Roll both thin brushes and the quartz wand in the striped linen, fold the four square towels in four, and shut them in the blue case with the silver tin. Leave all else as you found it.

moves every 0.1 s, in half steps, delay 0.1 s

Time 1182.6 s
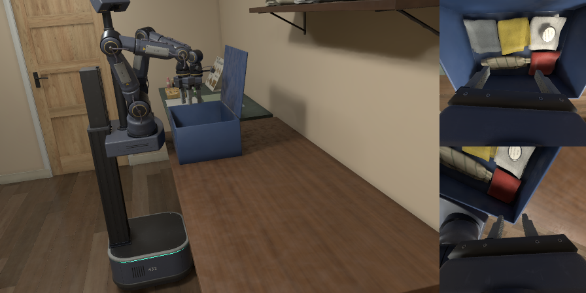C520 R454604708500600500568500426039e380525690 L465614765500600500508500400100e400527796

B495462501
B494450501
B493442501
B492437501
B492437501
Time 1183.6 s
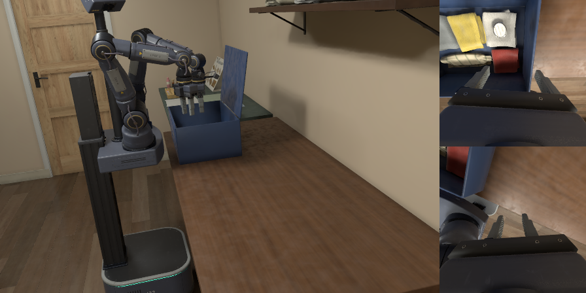C520 R459604656500600500568500427039e386525638 L471614713500600500508500400100e404527744

B498485500
hold
hold
hold
hold
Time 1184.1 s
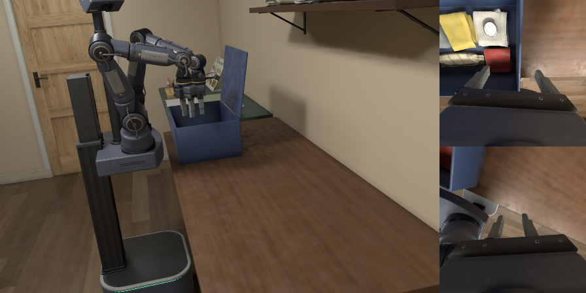C520 R460604649500600500568500427039e387525630 L471614706500600500508500400100e405527737

hold
hold
hold
R501496506502504501500 L494498510
R507494511502510501500 L488498519500498500500
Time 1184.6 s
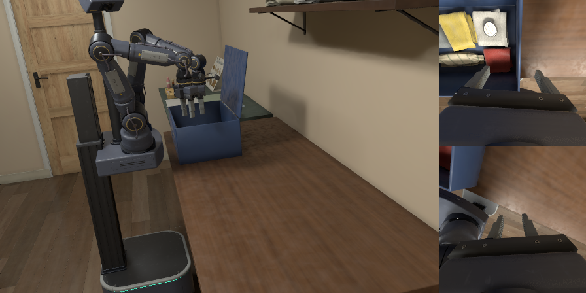C520 R460604648500600500568500427039e387525630 L471614706500600500508500400100e405527737

R511490518505516503500 L483496531500496500500
R515488525507520504500 L479496540500496500500
R520486530510524506500 L476496552500496500500
R527484532512528507500 L472496559500494500500
R528482536513532509500 L469496564500494500500
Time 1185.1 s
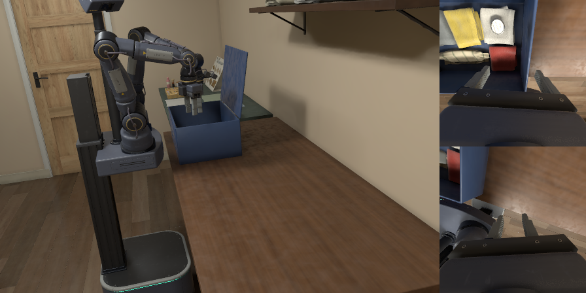C520 R464602653497600506556506418039e392524631 L467614714500600500511500401100e402524743

R528484536513532509500 L469496564500494500500
R528484538513530509500 L470496561500494500500
R528484538513530511500 L470494561500494500500
R530484538513530511500 L469494564500494500500
R530484538513530511500 L469494564500494500500
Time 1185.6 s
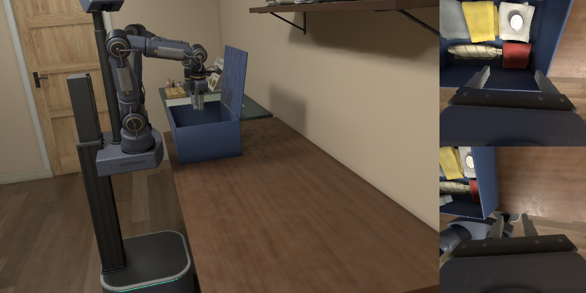C520 R472598662491598519530521407039e403523633 L460613730500600500517500401100e394520755

R528484538514530513500 L470496561500494500500
R530484538514530515500 L468496562502494500500
R530484538514528515500 L468496562502494500500
R530484538514528515500 L470494561500494500500
R528484538514528515500 L470494561500494500500
